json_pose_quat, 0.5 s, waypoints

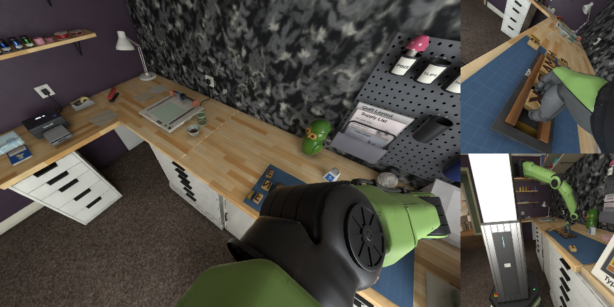R 10 -547 770, 0 0 -100, 100 6 0, 35, tips 14 21 124, 23 71 125, 6 71 125, -10 43 56. Base. Head -48 50. Camera 102 -58 1572, 43 -48 -77, -74 -67 0
{"arm": {"position": [0.010, -0.547, 0.770], "rotation": [0.002, -0.685, -0.729, 0.002], "gripper": 0.035, "thumb": [0.014, 0.021, 0.124], "index": [0.023, 0.071, 0.125], "middle": [0.006, 0.071, 0.125], "ring": [-0.010, 0.043, 0.056]}, "base": [0.000, 0.000, 0.000], "head": [-0.837, 0.871]}

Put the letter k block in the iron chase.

{"arm": {"position": [0.022, -0.546, 0.770], "rotation": [0.003, -0.684, -0.729, 0.001], "gripper": 0.020, "thumb": [0.017, 0.036, 0.121], "index": [0.023, 0.064, 0.124], "middle": [0.006, 0.064, 0.123]}}
